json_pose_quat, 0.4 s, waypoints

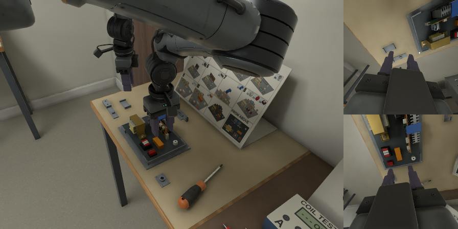R 337 -84 110, 0 0 -100, 100 -5 0, 40. L 347 170 132, 1 -1 -100, -59 -81 0, 40. Base. Camera 47 -577 630, 43 65 -63, 84 -55 0
{"right": {"position": [0.337, -0.084, 0.110], "rotation": [0.000, -0.725, -0.689, -0.003], "gripper": 0.040}, "left": {"position": [0.347, 0.170, 0.132], "rotation": [0.003, 0.951, -0.308, 0.004], "gripper": 0.040}, "base": [0.000, 0.000, 0.000]}

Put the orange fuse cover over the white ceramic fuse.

{"right": {"position": [0.339, -0.124, 0.121], "rotation": [0.002, -0.800, -0.601, -0.001]}, "left": {"position": [0.347, 0.171, 0.132]}}
